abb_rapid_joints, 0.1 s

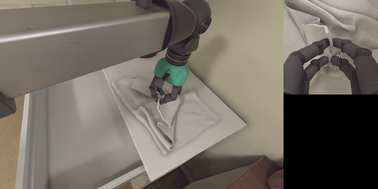R joints 78 182 188 0 -90 -111, 222 -831 274, 0 0 -100, 85 53 0, 0, tips 18 -8 148, 18 9 149, -18 6 147, -18 -12 148. Torso joints 881. Camera 13 -608 602, 55 -37 -75, -43 -89 12
MoveAbsJ [78.3,182.5,187.7,-0.2,-90.3,-110.5], vmax, fine, tool0;
g_MoveTo 0.5;
Set_thumb [18.5,-7.8,147.9];
Set_index [18.4,8.7,148.9];
Set_middle [-18.4,6.2,147.4];
Set_ring [-18.4,-11.6,147.7];
Set_torso [880.7];

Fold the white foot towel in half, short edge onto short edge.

MoveAbsJ [79.1,187.0,192.2,-0.2,-90.2,-115.3], vmax, fine, tool0;
g_MoveTo 0.0;
Set_thumb [18.2,5.2,142.3];
Set_index [18.4,-11.7,139.4];
Set_middle [-18.4,-9.9,139.6];
Set_ring [-18.4,5.4,140.0];
Set_torso [881.9];
